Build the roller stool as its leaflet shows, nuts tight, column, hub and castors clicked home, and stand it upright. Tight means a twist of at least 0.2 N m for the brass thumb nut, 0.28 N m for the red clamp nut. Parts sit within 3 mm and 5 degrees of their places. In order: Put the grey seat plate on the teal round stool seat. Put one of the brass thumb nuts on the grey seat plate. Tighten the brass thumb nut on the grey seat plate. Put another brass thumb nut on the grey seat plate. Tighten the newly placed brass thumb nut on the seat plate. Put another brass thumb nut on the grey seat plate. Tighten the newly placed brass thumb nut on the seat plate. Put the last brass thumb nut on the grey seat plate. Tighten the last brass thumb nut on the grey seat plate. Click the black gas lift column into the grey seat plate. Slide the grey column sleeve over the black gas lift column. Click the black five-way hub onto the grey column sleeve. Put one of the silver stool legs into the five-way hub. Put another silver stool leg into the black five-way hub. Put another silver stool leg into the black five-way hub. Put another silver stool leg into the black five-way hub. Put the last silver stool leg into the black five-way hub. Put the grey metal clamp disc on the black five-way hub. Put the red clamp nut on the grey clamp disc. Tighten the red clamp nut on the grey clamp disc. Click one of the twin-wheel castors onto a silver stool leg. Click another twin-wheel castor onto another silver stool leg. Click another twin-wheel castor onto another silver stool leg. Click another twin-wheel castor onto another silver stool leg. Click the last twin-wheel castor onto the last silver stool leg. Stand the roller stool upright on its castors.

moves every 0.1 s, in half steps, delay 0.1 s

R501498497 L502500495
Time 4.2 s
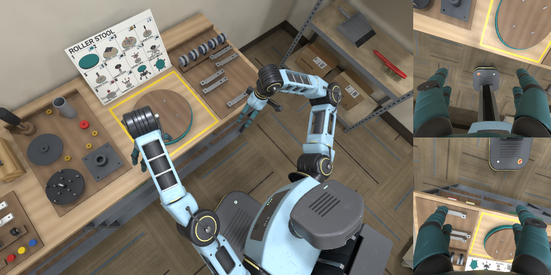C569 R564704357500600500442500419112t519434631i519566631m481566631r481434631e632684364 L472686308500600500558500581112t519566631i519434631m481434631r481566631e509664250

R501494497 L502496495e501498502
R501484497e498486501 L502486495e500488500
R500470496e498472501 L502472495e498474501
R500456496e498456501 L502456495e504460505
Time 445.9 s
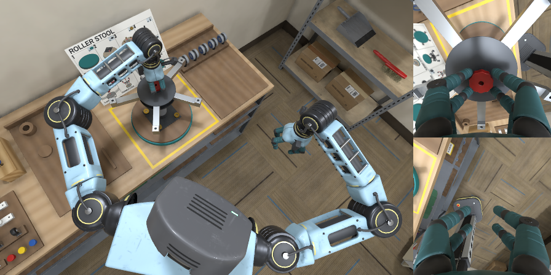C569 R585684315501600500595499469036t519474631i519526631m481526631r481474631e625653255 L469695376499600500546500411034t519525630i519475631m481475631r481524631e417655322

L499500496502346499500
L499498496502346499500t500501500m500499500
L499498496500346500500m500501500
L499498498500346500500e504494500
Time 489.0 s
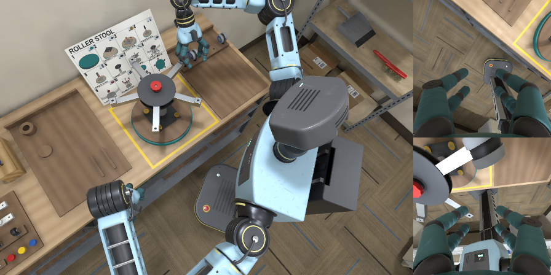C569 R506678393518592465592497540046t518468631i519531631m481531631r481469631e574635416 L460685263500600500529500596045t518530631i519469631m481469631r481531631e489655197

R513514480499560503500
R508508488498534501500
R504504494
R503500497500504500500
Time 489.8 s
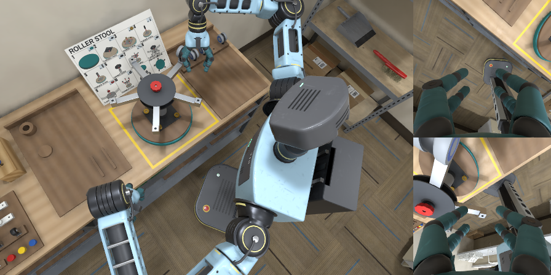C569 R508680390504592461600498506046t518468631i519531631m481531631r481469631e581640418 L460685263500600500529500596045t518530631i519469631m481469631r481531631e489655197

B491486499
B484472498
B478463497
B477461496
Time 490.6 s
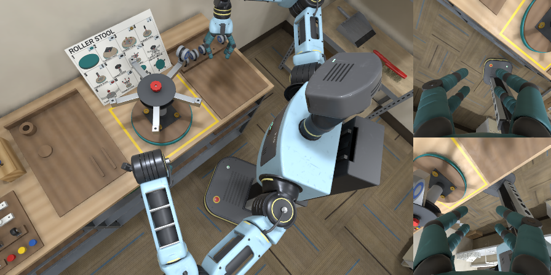C569 R529680407503592460600499505046t518468631i519531631m481531631r481469631e600640433 L479684281499600499531501595045t518530631i519469631m481469631r481531631e506655213

hold
hold
hold
hold
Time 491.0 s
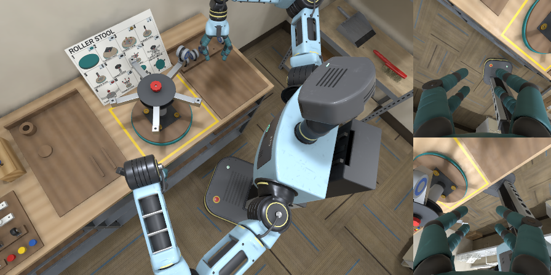C569 R526680404504592461600498505046t518468631i519531631m481531631r481469631e600640433 L477685279500600500531500595045t518530631i519469631m481469631r481531631e506655213

hold
hold
hold
hold
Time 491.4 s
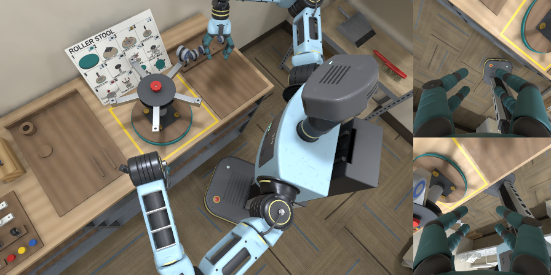C569 R527680405504592461600498505046t518468631i519531631m481531631r481469631e600640433 L477685279500600500530500595045t518530631i519469631m481469631r481531631e506655213

hold
hold
hold
R505508513500510500500
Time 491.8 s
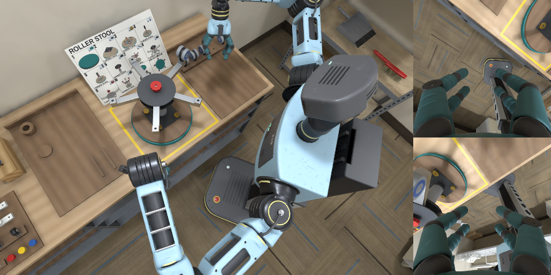C569 R527680405504592461600498505046t518468631i519531631m481531631r481469631e600640433 L477685279500600500530500595045t518530631i519469631m481469631r481531631e506655213

R509518529500524500500
R518538562500550500500
R525556591503572501500
R532570614503590501500
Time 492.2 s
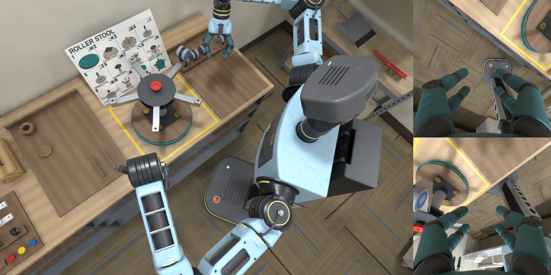C569 R528684411497592460599498487046t518468631i519531631m481531631r481469631e608647434 L477685279500600500530500595045t518530631i519469631m481469631r481531631e506655213

R535576626503598501500
R534580631504604499500
R534582631504606499500
R533584631504606499500
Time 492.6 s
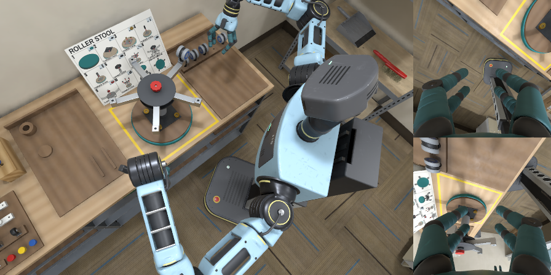C569 R532697433476592469577498436046t518468631i519531631m481531631r481469631e621661433 L477685279500600500530500595045t518530631i519469631m481469631r481531631e506655213

R535584632504606499500
R535582632503606497500
R535582632503608497500
R533582631503608497500
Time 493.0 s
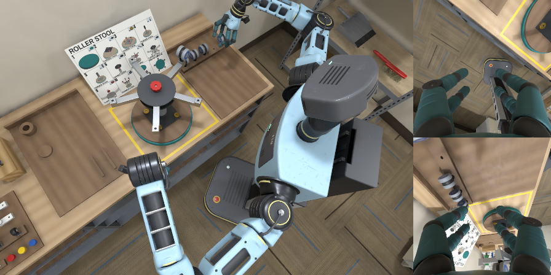C569 R537711456464593488526498404047t518468631i519531631m481531631r481469631e627667431 L477685279500600500530500595045t518530631i519469631m481469631r481531631e506655213

R531582632506608498500e494484507
R531580632506606498500
R531580632504606499500
R527580629504604499500
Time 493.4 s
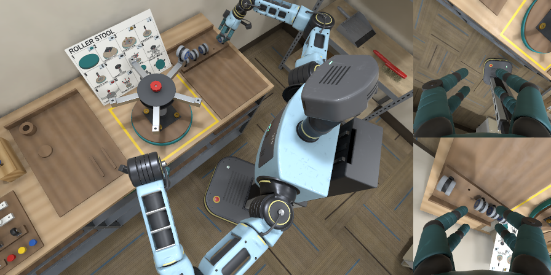C569 R542726478466593511465498406047t518468631i519531631m481531631r481469631e624664432 L477685279500600500530500595045t518530631i519469631m481469631r481531631e506655213

R526576619504596499500
R519566585504570499500
R510550548504540499500
R505530519
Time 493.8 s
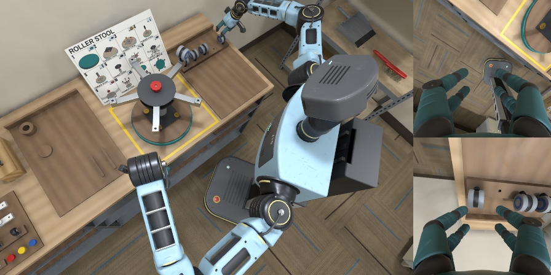C569 R546737496475594525427499432047t518468631i519531631m481531631r481469631e615662435 L477685279500600500531500595045t518530631i519469631m481469631r481531631e506655213

hold
hold
hold
hold
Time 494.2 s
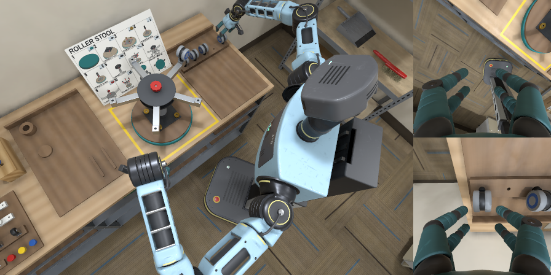C569 R546741499478594528422500437047t518468631i519531631m481531631r481469631e612662435 L477685279500600500530500595045t518530631i519469631m481469631r481531631e506655213

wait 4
R500496496
hold
hold
R500498496
hold
hold
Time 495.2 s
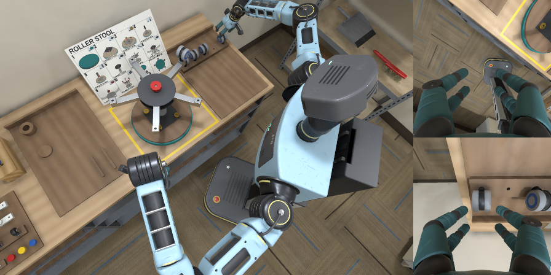C569 R546741498478593528422500437047t518468631i519531631m481531631r481469631e612662435 L477685279500600500530500595045t518530631i519469631m481469631r481531631e506655213

hold
R501518497501500502500
R502540499e486512501 Le498498501
R502554499
R502556499
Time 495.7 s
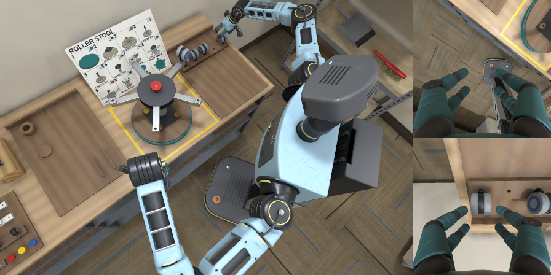C569 R546747498477593528422500437047t518468631i519531631m481531631r481469631e610663435 L477685279500600500530500595045t518530631i519469631m481469631r481531631e506655213

R501544497
R503530497
R501516497
hold
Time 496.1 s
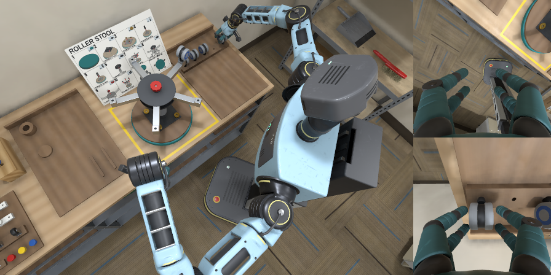C569 R546753498477593528422500437047t518468631i519531631m481531631r481469631e607665436 L477685279500600500530500595045t518530631i519469631m481469631r481531631e506655213

hold
R501498497t500505500i500494500m500494500r500506500
Rt500512500i500488500m500488500r500512500
Rm500488500r500512500
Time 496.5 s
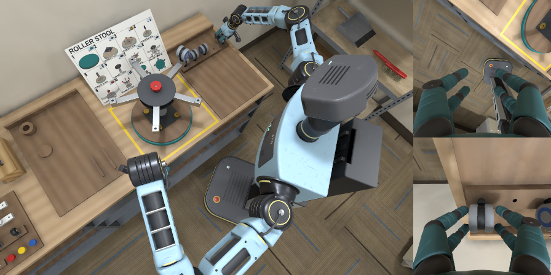C569 R546753498477593528422500437042t518471631i519529631m481529631r481471631e607665436 L477685279500600500530500595045t518530631i519469631m481469631r481531631e506655213

Rt500508500
Rt500506498i500488496m500487496r500511496
Rt500514494i500475490m500474489r500524490
Rt500521491i500466484m500466483r500533484
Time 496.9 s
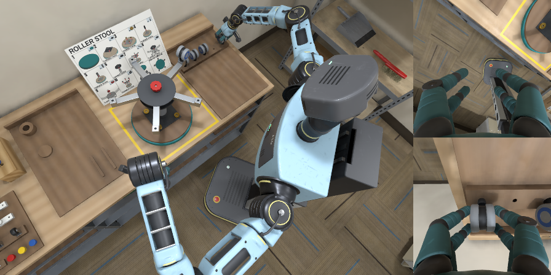C569 R546753498477593528422500437033t518475631i519524631m481524632r481476631e607665436 L477685279500600500530500595045t518530631i519469631m481469631r481531631e506655213

Ri500468485
Rm500468485r500532485
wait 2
R501486497
R501472497
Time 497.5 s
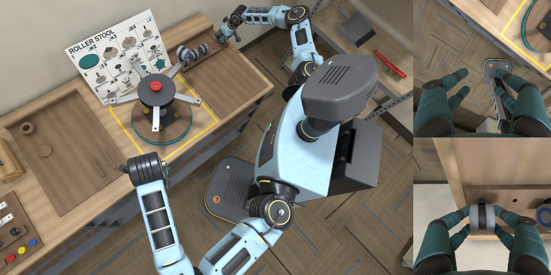C569 R546753498477593528422500437031t518476630i519524631m481524631r481476631e607665436 L477685279500600500530500595045t518530631i519469631m481469631r481531631e506655213

R500450489500494500500
R497436477500484500500
R488428442501454502500
R478426407501424502500
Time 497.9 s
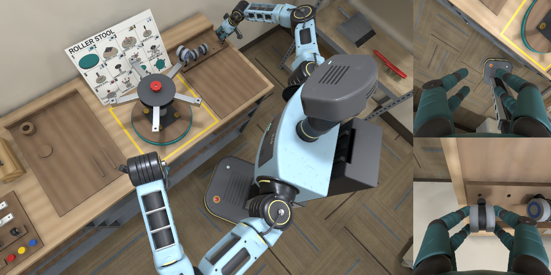C569 R545744495475593526428500430031t518476630i519524631m481524631r481476631e614663435 L477685279500600500530500595045t518530631i519469631m481469631r481531631e506655213

R469426379501402502500
R466428365501390502500
R464428359501384502500
R463430358499382503500
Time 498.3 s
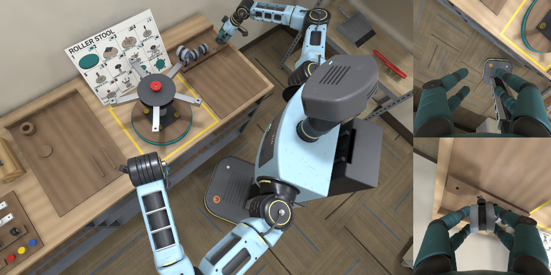C569 R541734477465593511471500404031t518476630i519524631m481524631r481476631e623664432 L478685279500600500530500595045t518530631i519469631m481469631r481531631e506655213

R462430356497380503500
R460430356497380503500
R460430356497380503500
R460430356496382501500
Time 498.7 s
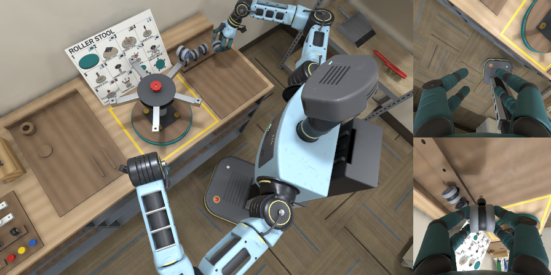C569 R534722453465593486538501407031t518476630i519524631m481524631r481476631e625663432 L477685279500600500530500595045t518530631i519469631m481469631r481531631e506655213

R460430356496382501500
R460430356496382501500
R460430355496382501500
R460430355496382500500e389460512
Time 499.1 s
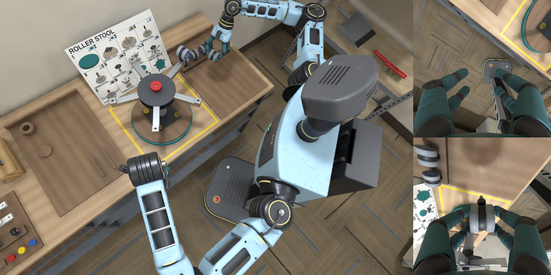C569 R528711429481592467587500451031t518476630i519524631m481524631r481476631e616660434 L477685279500600500531500595045t518530631i519469631m481469631r481531631e506655213

R459430353496382500500e375454504
R459430353496382500500e366448493
R461430352496382500500
R461430352497382499500
